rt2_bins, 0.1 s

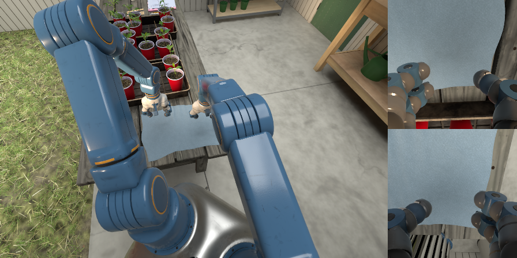R 469 256 872, 12 10 -99, 71 -71 2, 49, tips 0 -37 116, 16 35 118, -15 36 117. L 364 441 874, -1 0 -100, -72 69 1, 50, tips 0 37 116, 15 -36 117, -15 -36 117. Camera 38 37 1521, 44 28 -85, 54 -84 0

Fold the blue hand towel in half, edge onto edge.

0 111 130 131 125 132 129 144 128 128 128 128 128 128 128 128 128 143 126 131 128 128 129 144 128 128 128 128 128 128 128 128 128
